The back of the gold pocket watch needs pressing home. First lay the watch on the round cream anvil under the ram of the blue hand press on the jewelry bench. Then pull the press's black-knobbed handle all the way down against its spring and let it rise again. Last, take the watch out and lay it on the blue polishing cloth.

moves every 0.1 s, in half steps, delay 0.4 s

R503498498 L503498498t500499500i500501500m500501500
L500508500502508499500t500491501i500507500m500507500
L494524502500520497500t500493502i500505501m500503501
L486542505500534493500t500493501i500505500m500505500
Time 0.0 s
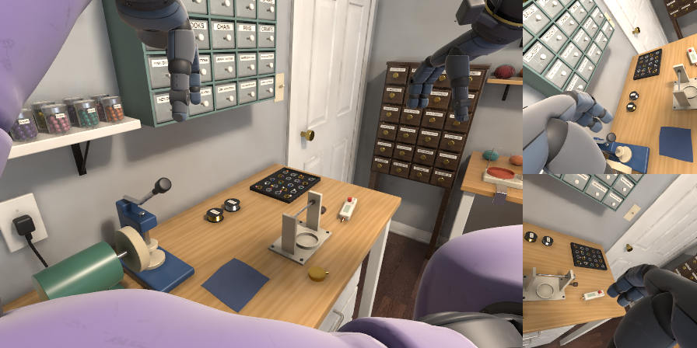C524 R570522368499600500487500599083t517489604i526592607m507592607e644506354 L478516341501600500513500401082t517511604i526408607m507408607e465522265

L482558509499548488500t500496500i500504500m500504500
L479568509499554488500
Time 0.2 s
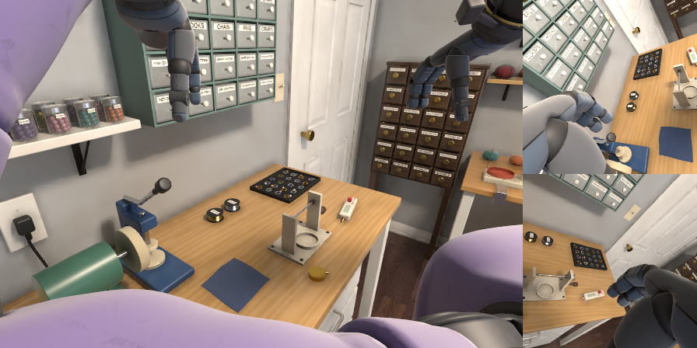C524 R570522368500600500487500599083t517489604i526592607m507592607e644506354 L478516341501600500512500401082t517510604i526409607m507409607e465522265

L480574507500556487500i500504500m500504500
L485580506499556486500t500492501i500506500
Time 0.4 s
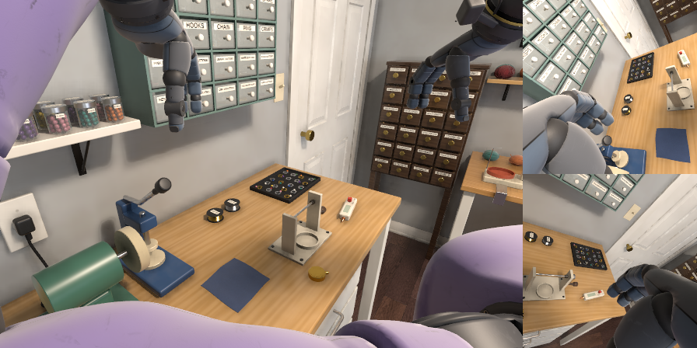C524 R570522368500600500487500599083t517489604i526592607m507592607e644506354 L477520342502600500502500400076t517504606i526413607m507413607e464526266

L485590504498554484500t500482501i500512500m500506500
L490604500498550481500t500501500i500501500m500501500
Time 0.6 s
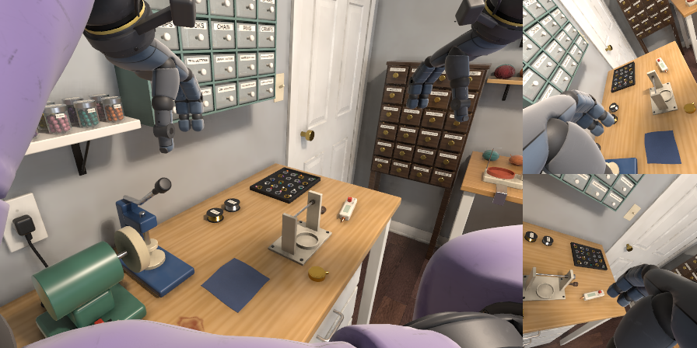C524 R570522368500600500487500599083t517489604i526592607m507592607e644506354 L474527343507600499482500402070t517501606i526415607m507415607e461533268

L498614494498544481500t500507499
L508620487495532481500e507606512
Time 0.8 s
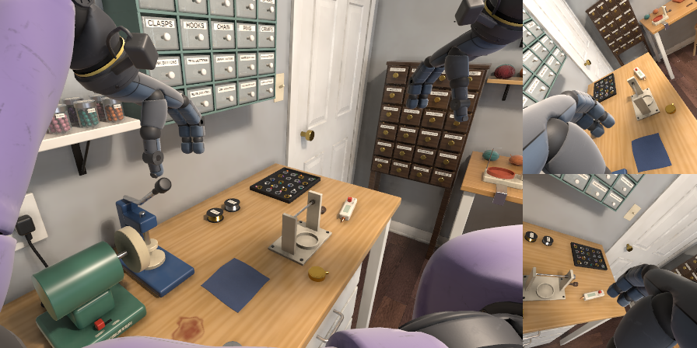C524 R570522368500600500487500599083t517489604i526592607m507592607e644506354 L472536344512599497462502408067t517500606i526418607m507418607e459541271

L517620480493518480500e518618504
L526618475493502480500e530622490
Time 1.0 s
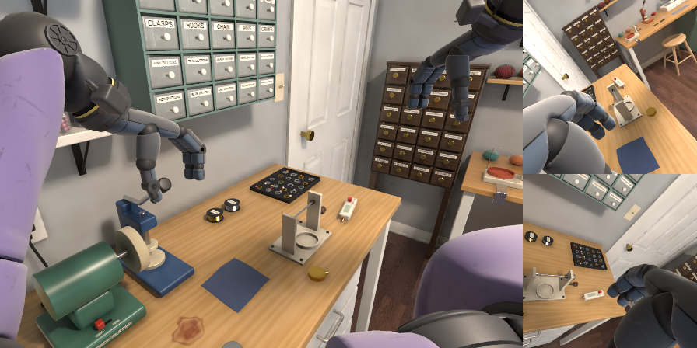C524 R570522368500600500487500599083t517489604i526592607m507592607e644506354 L470547344518598493444504417053t517491607i526422607m507422607e458548273

L535614471491490482500e542618473
L545610473490478483500e553610460
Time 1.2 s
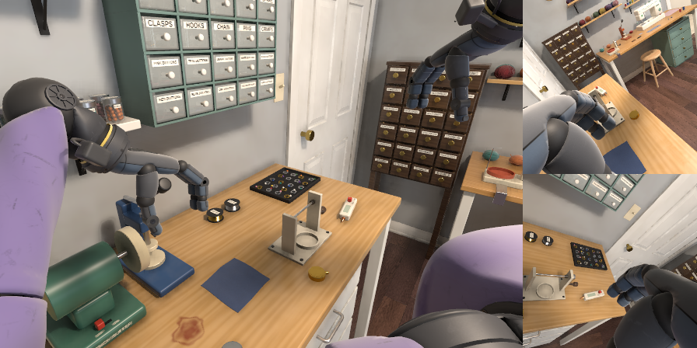C524 R570522368500600500487500599083t517489604i526592607m507592607e644506354 L470560344524597489432509427062t517498606i526420607m507420607e457559275

L555608483490468483500e561602451
L562596498491458482500
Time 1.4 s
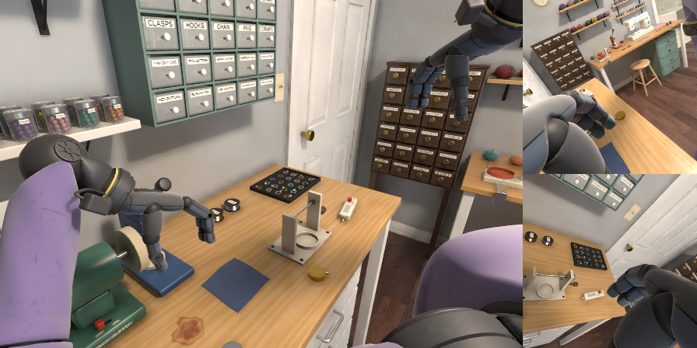C524 R570522368500600500487500599083t517489604i526592607m507592607e644506354 L472574341531594486430512430065t517500606i526420607m507420607e459572276

L565576516494450482500
L564558532497446482500
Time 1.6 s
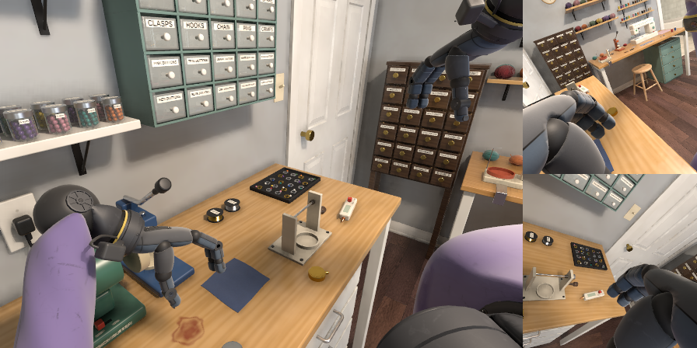C524 R570522368500600500487500599083t517489604i526592607m507592607e644506354 L477587338539591484435515425065t517500606i526420607m507420607e464586273

L564542542498446484500
L562528548499446488500
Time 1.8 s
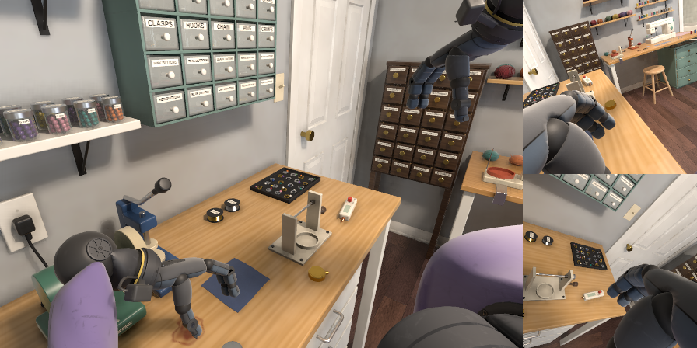C524 R570522368500600500487500599083t517489604i526592607m507592607e644506354 L483599337547587487448516416065t517500606i526420607m507420607e471597267

L561516554500444490500
L559510558502444489500e565544506
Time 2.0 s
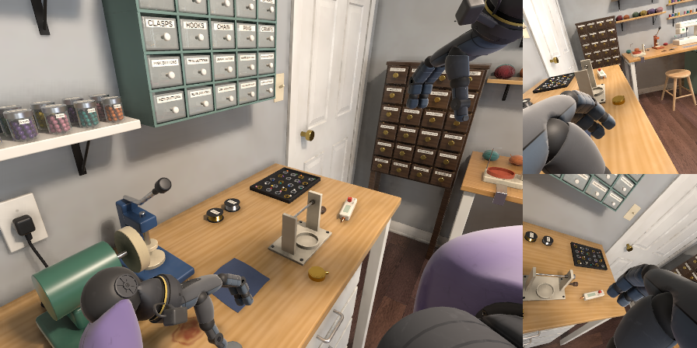C524 R570522368500600500487500599083t517489604i526592607m507592607e644506354 L490607340555584495467517407065t517500606i526419607m507419607e479606262

L558506559502444489500e573548523
L558502559501444492500e578548534
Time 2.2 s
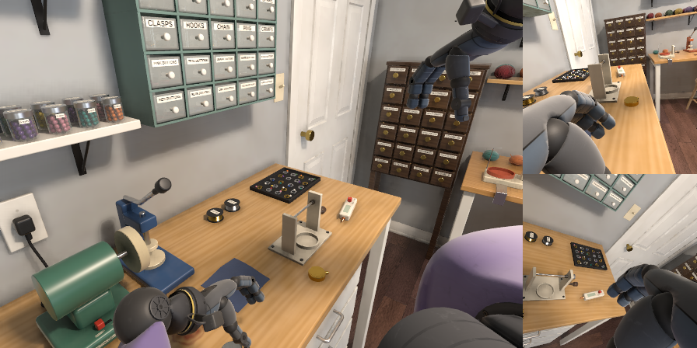C524 R570522368500600500487500599083t517489604i526592607m507592607e644506354 L497611345559580506488517402065t517500606i526419607m507419607e486612259

L556500558501446492500e588548546
L554500557501448492500
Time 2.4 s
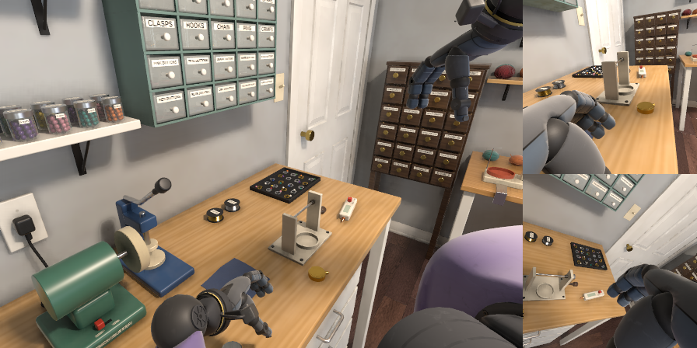C524 R570522368500600500487500599083t517489604i526592607m507592607e644506354 L504613352560578519510517402065t517500606i526419607m507419607e493617258

L552502556500450493500e588530554
L550502553501454494500e565516546
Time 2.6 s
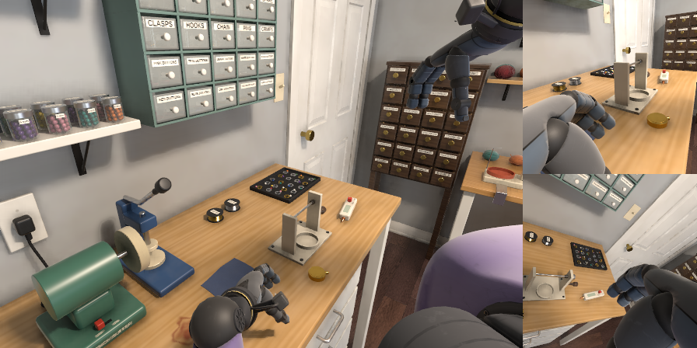C524 R570522368500600500487500599083t517489604i526592607m507592607e644506354 L510614359558575532531516406065t517500606i526419607m507419607e501622260

L539500541502464496500e543510537
L525500526500476497500e526506528
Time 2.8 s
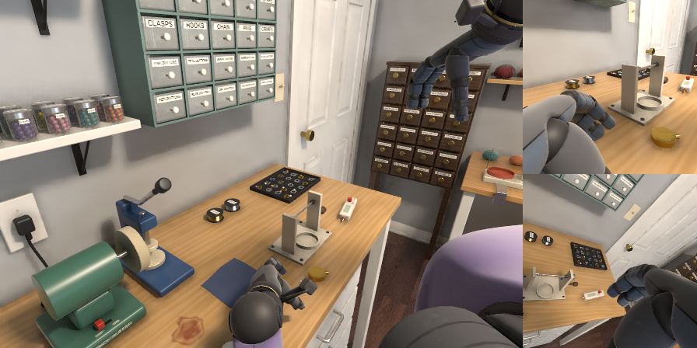C524 R570522368500600500487500599083t517489604i526592607m507592607e644506354 L516614366553573543549515414065t517500606i526419607m507419607e510627265

L511498512500488500500e512502516
Le502500506
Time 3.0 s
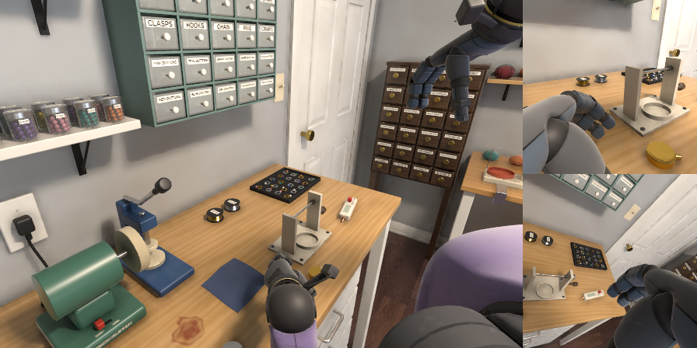C524 R570522368500600500487500599083t517489604i526592607m507592607e644506354 L521614373546572552565513425065t517500606i526419607m507419607e520631271

hold
L502498499500500500500
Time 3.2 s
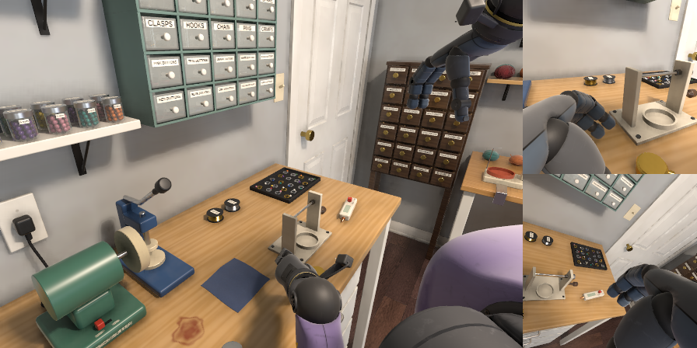C524 R570522368500600500487500599083t517489604i526592607m507592607e644506354 L525614377541571558574512433065t517500606i526419607m507419607e525632275

L502498499
L504502502500498500500
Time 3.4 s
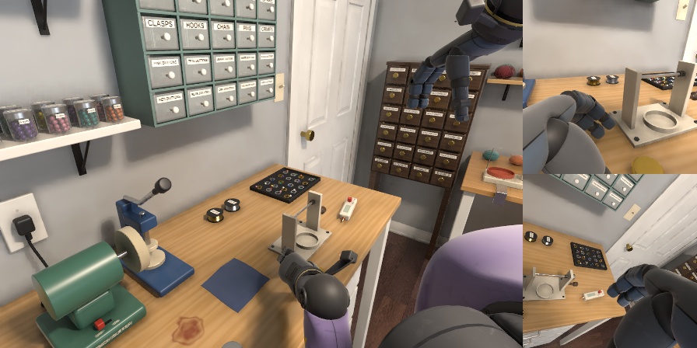C524 R570522368500600500487500599083t517489604i526592607m507592607e644506354 L526614379539571559576512436065t517500606i526419607m507419607e527632277

L515510514500494500500e500500510
L528518527500492500500e495500516
L531524534500490500500e493498523
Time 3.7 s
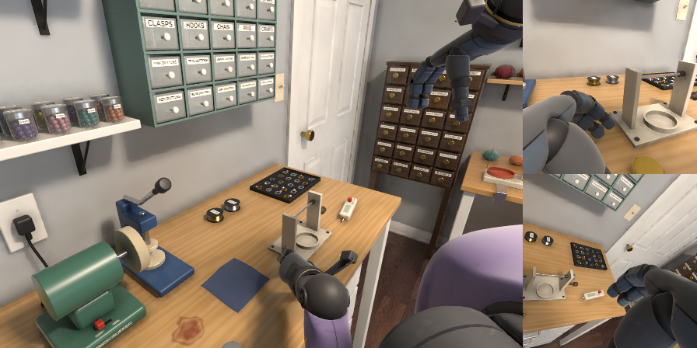C524 R570522368500600500487500599083t517489604i526592607m507592607e644506354 L526614379539571559576512436065t517500606i526419607m507419607e527632277

L530524533500488500500e492498526
L523522523500492500500e493500518
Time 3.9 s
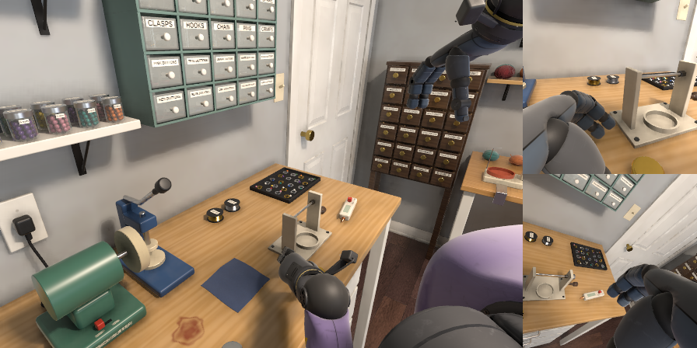C524 R570522368500600500487500599083t517489604i526592607m507592607e644506354 L526615379539571559576512436065t517500606i526419607m507419607e528632277

L514518515500496500500e493500510
L509518508e488498504
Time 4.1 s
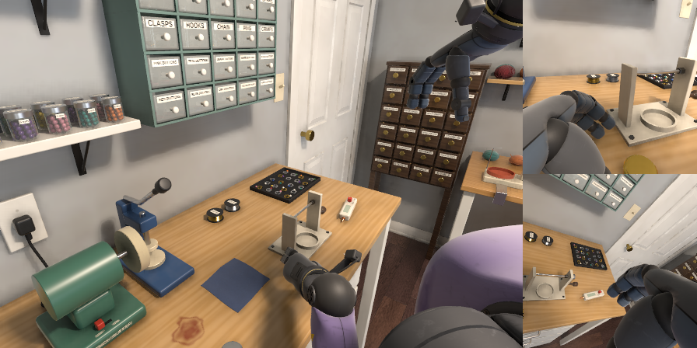C524 R570522368500600500487500599083t517489604i526592607m507592607e644506354 L529617382537571560578512439065t517500606i526419607m507419607e527632278

L505516504e488498501
Le493500500
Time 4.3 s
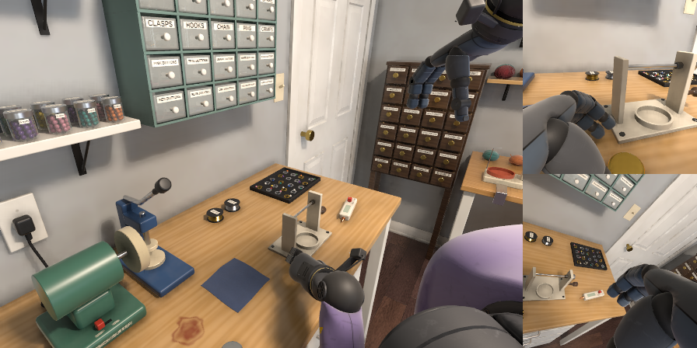C524 R570522368500600500487500599083t517489604i526592607m507592607e644506354 L532620386534571562581512442065t517500606i526419607m507419607e526632281

R502498499 Lt498500500
Lt497500500
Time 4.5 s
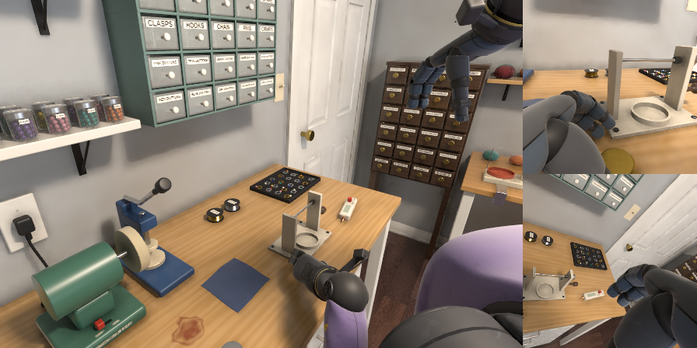C524 R570522368500600500487500599083t517489604i526592607m507592607e644506354 L533622388533571562582511444065t517500606i526419607m507419607e526632282

Lt496500500
Lt497491500i500508500m500508500
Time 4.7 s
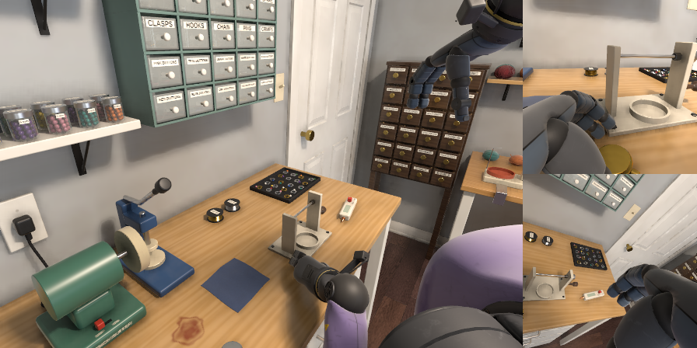C524 R570522368500600500487500599083t517489604i526592607m507592607e644506354 L534624389533571563582512444066t519501606i526419607m507419607e524632282

L502502499501498502500t497488500i500511500m500511500e492498503
L502500499t498488500i500511500m500511500e485496504
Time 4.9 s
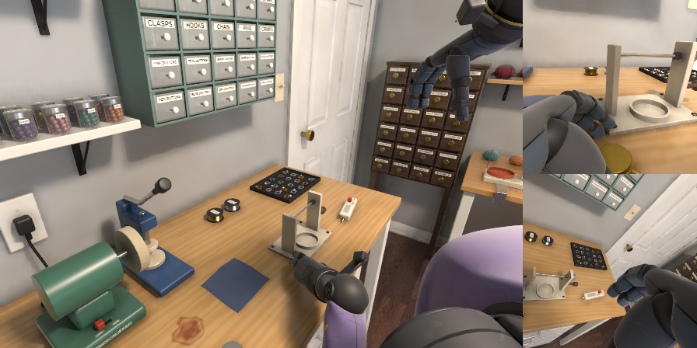C524 R570522368500600500487500599083t517489604i526592607m507592607e644506354 L534624389533571562582511444065t519501606i526419607m507419607e524632282

Lt497488500i500512500m500512500
Lt498489500i500511500m500511500
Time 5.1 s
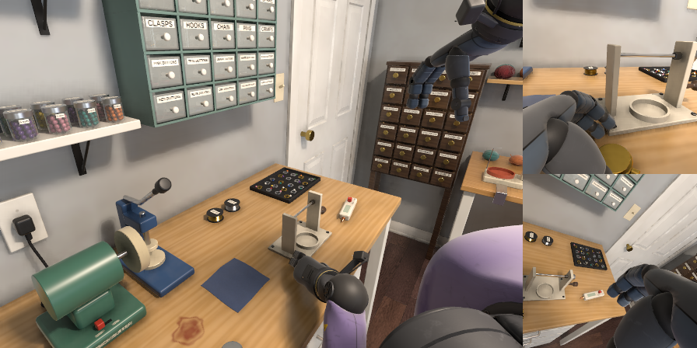C524 R570522368500600500487500599083t517489604i526592607m507592607e644506354 L534624389534571562582511444065t519501606i526420607m507420607e524632282

Lt498490500i500506500m500506500
Lt499501500i500502499m500501499
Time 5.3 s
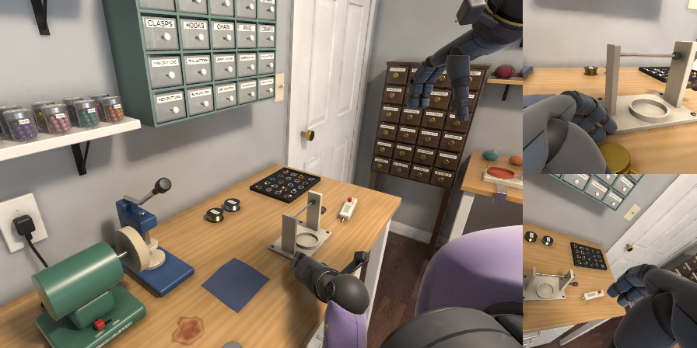C524 R571522368500600500487500599083t517489604i526592607m507592607e644506354 L534624389533570563582511444051t519494606i526428607m507428607e523632282

Lt499493499i500507498m500504499
Lt500486497i500512496m500507498
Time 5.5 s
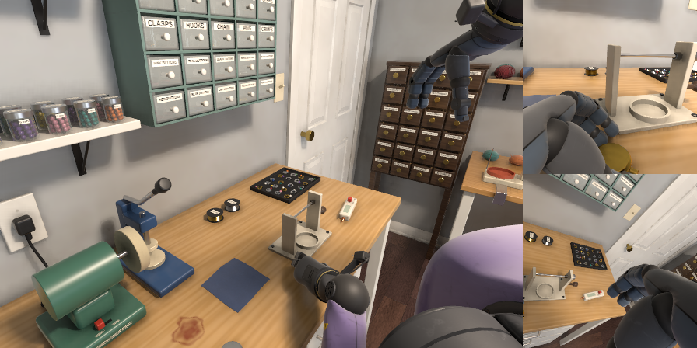C524 R570522368500600500487500599083t517489604i526592607m507592607e644506354 L534624389533570563582512444039t518488606i526434607m507434607e522631282

Lt500481496i500514496m500508498
L502494499
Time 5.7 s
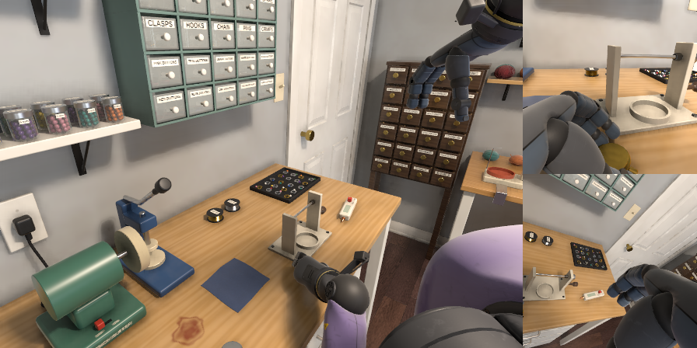C524 R570522368500600500487500599083t517489604i526592607m507592607e644506354 L534624389532570563582512445036t518487606i526435607m507435607e522631282

L503472498t500480496i500516495m500510498e486496521
L502450499t499481496e483494533
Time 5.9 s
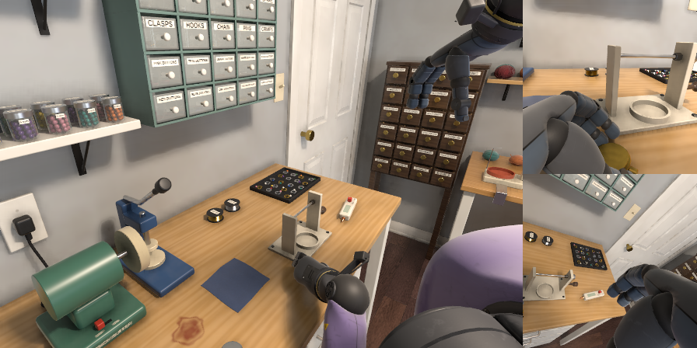C524 R570522368500600500487500599083t517489604i526592607m507592607e644506354 L534624389532570563582512445036t518487606i526436607m507436607e522631282

L500444497t498483497i500514496m500509498
L500454497t498483497m500508498
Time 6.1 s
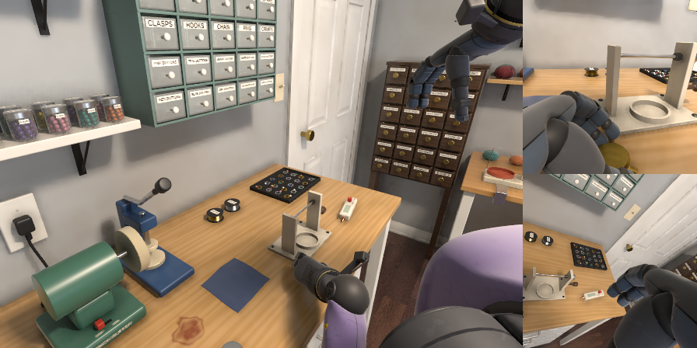C524 R570522368500600500487500599083t517489604i526592607m507592607e644506354 L534624389532570563582512445034t519486606i526436607m507436607e522631282

L502474499t498481496i500514496
L502490499t498479495i500515495m500508498
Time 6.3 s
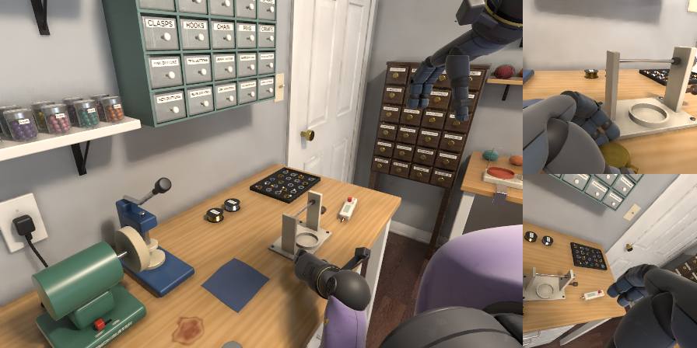C524 R570522368500600500487500599083t517489604i526592607m507592607e644506354 L534620389532571563582512444033t520486606i526437607m507437607e520631284

hold
hold
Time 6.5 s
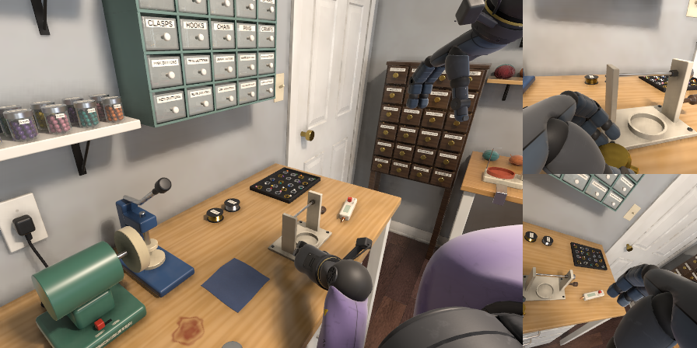C524 R570522368500600500487500599083t517489604i526592607m507592607e644506354 L534615389533570563582512444033t520486606i526437607m507437607e519630287

hold
hold
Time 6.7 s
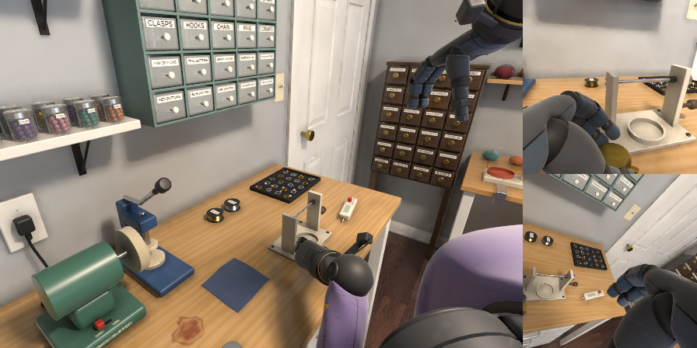C524 R570522368500600500487500599083t517489604i526592607m507592607e644506354 L534613389533571563582512444033t520486606i526437607m507437607e520630289

L503496498
L503494498
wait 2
L485502494500488500500e491498502
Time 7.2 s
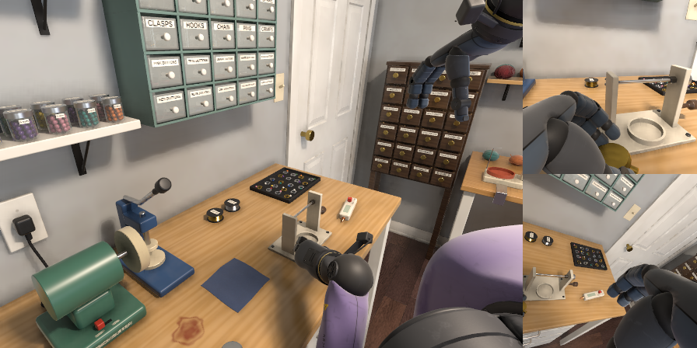C524 R570522368500600500487500599083t517489604i526592607m507592607e644506354 L534613389533571563582512444033t520486606i526437607m507437607e520630289

L467506493500472500500e487496502
L451508492500458500500e501498504
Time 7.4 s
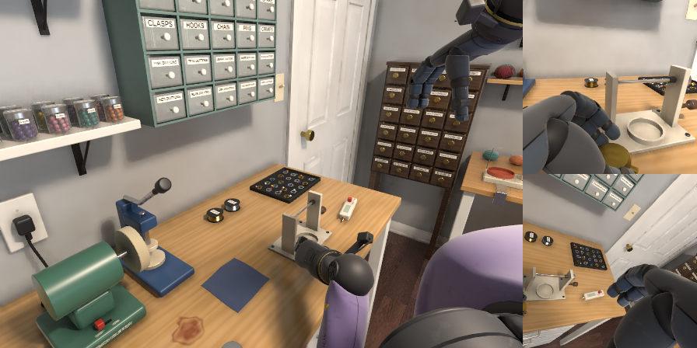C524 R570522368500600500487500599083t517489604i526592607m507592607e644506354 L534613389533571563582512444033t520486606i526437607m507437607e520630290

L441510492501448502500t497480496e502498513
L438508494501444502500e503496523
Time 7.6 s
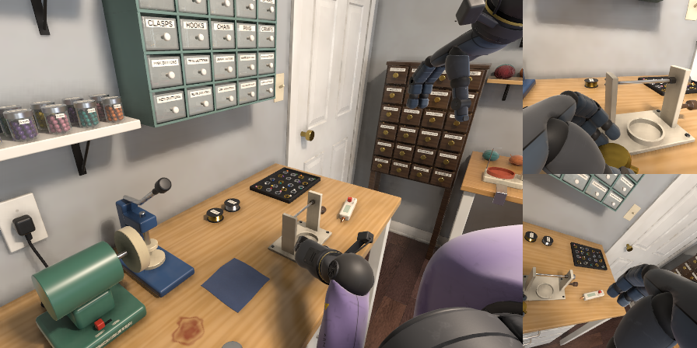C524 R570522368500600500487500599083t517489604i526592607m507592607e644506354 L534613389533571563582512444033t520486606i526437607m507437607e520630290

L435502497500444500500e496492538
L434496500500442500500e503490548
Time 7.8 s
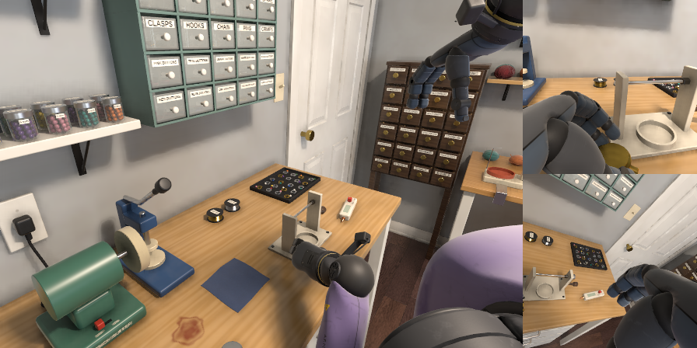C524 R570522368500600500487500599083t517489604i526592607m507592607e644506354 L530614388526571566587511453033t520486606i526437607m507437607e518630289

L434494505501442502500t497483496i500513496m500507498e517490555
L436486508500444500500t497480496i500515496m500508498e523486563
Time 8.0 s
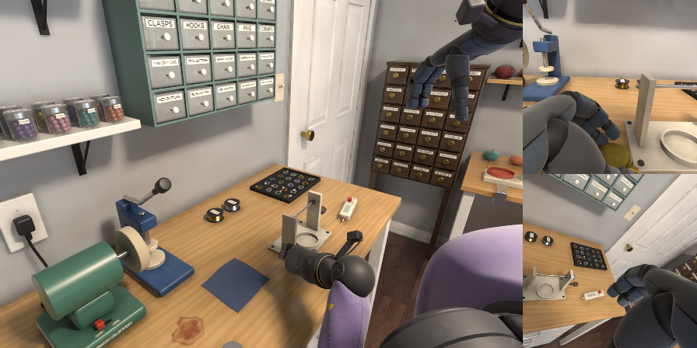C524 R570522368500600500487500599083t517489604i526592607m507592607e644506354 L523615387513571570595512471033t519486606i526437607m507437607e519630290

L436480511500444500500t497482496i500513496m500507498e526480571
L435476517500442500500t498480496i500515495m500508498e529472578
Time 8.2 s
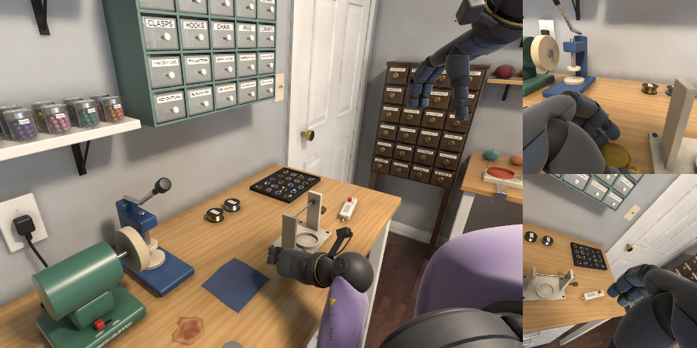C524 R570522368500600500487500599083t517489604i526592607m507592607e644506354 L515616387498571571599512492033t519486606i526437607m507437607e518629294

L435472520500442500500t498482496i500513496m500507498
L430470520501444502500t499480496i500515495m500508498
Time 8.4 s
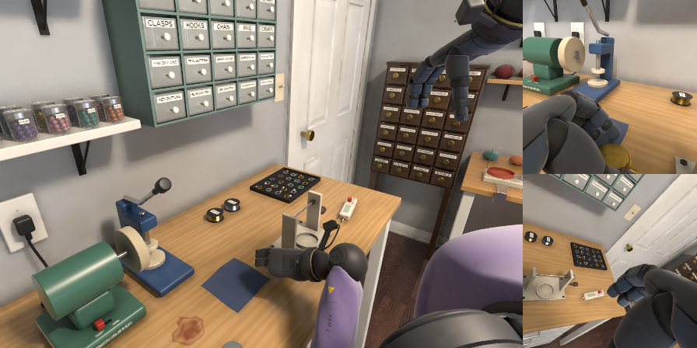C524 R570522368500600500487500599083t517489604i526592607m507592607e644506354 L507616388482570569598512514034t519486606i526437607m507437607e520628299

L422472519501444502500t498482496i500513496m500507498
L409480516500446500500t498488498i500509498m500505499
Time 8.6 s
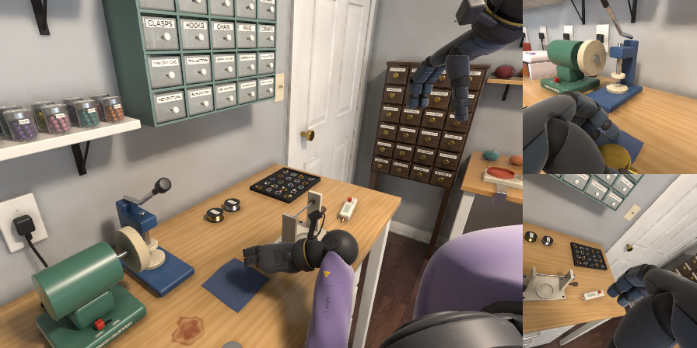C524 R570522368500600500487500599083t517489604i526592607m507592607e644506354 L499614389468571563593512535034t518487606i526437607m507437607e522626307

L399490509500450500500t498489498i500508498m500504499
L396504499500460500500t498487498i500510497m500505499
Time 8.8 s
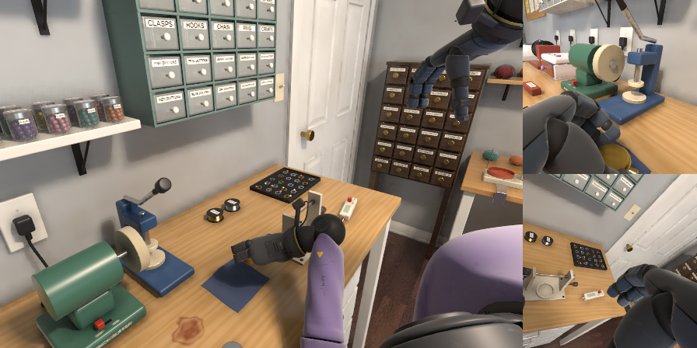C524 R570522368500600500487500599083t517489604i526592607m507592607e644506354 L492612391455571554583512555034t518487606i526437607m507437607e525622316

L401516492500474500500t499484498i500511497m500506499
L420520488500484500500t499482497i500513496
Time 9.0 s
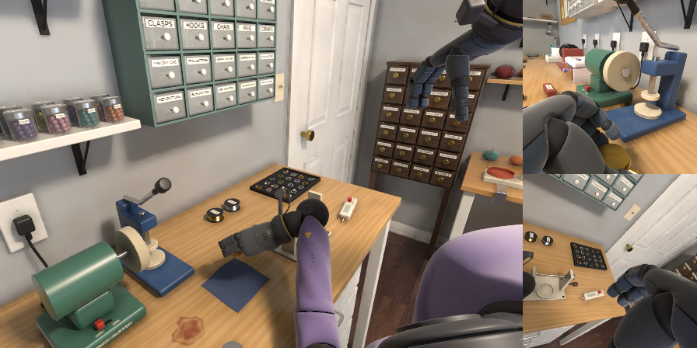C524 R570522368500600500487500599083t517489604i526592607m507592607e644506354 L482609393444571543569512571034t518487606i526437607m507437607e524616325

L446516488500492500500t499480496i500514495m500507498
L474506492t500478495i500515495m500508498
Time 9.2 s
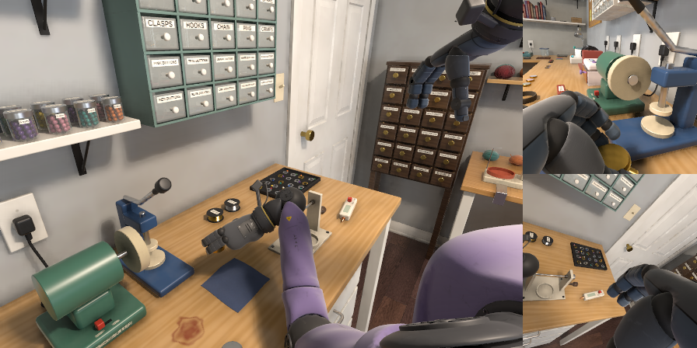C524 R570522368500600500487500599083t517489604i526592607m507592607e644506354 L471608394436571531554512583035t517487605i526437607m507437607e521609332

Lt499481496i500513496m500507498
Lt499488498i500509498m500504499
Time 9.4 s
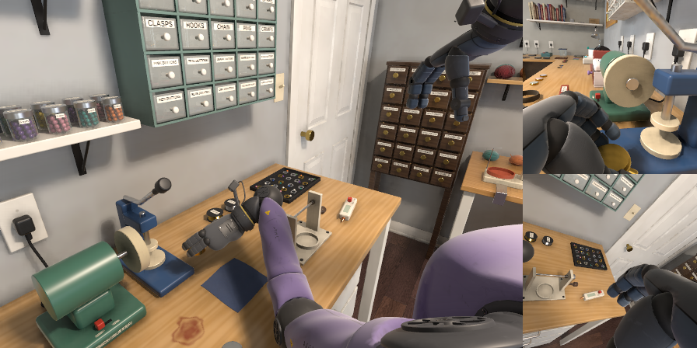C524 R570522368500600500487500599083t517489604i526592607m507592607e644506354 L459610394433571523544512589034t517487605i526437607m507437607e517605335

Lt498490499i500508498
hold
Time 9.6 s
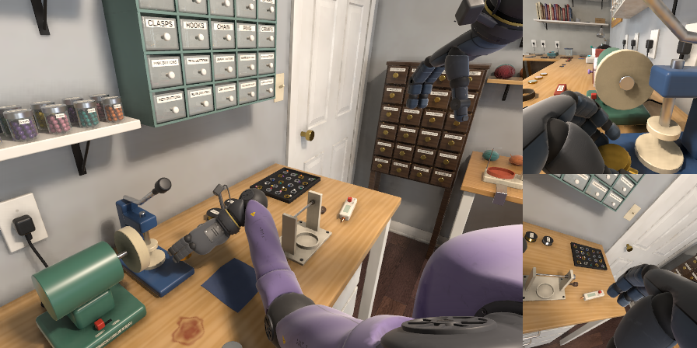C524 R570522368500600500487500599083t517489604i526592607m507592607e644506354 L453613393433571521541512590034t517487606i526437607m507437607e514603335

hold
hold
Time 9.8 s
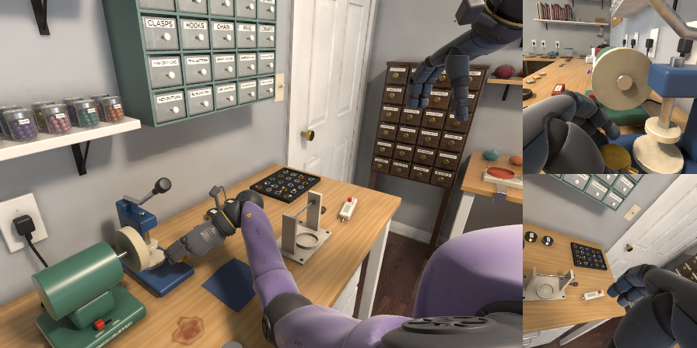C524 R570522368500600500487500599083t517489604i526592607m507592607e644506354 L452613392433571521541512590034t518487605i526437607m507437607e513603335

hold
hold
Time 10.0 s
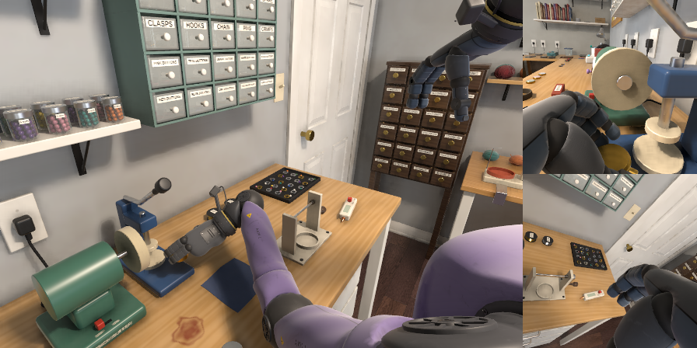C524 R570522368500600500487500599083t517489604i526592607m507592607e644506354 L452613392433571521541512590035t517488605i526437607m507437607e513603335

L480506500501500502500
L458514501
